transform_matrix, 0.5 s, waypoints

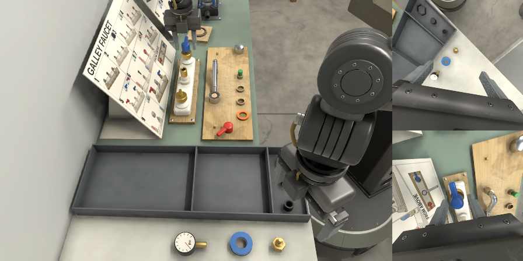R 536 -422 108, 0 0 -100, -88 47 0, 46. L 602 250 239, 0 0 -100, 0 100 0, 110. Camera 838 406 761, -22 -58 -78, -90 42 -7
right matrix: -0.474 -0.880 -0.003 0.536 -0.880 0.474 0.000 -0.422 0.002 0.002 -1.000 0.108; gripper: 0.046
left matrix: -1.000 0.000 0.000 0.602 0.000 1.000 0.000 0.250 0.000 0.000 -1.000 0.239; gripper: 0.110

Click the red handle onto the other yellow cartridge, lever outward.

right matrix: -0.302 -0.953 0.004 0.536 -0.953 0.302 0.002 -0.405 -0.003 -0.003 -1.000 0.155
left matrix: -1.000 0.000 0.000 0.603 0.000 1.000 0.000 0.250 0.000 0.000 -1.000 0.239
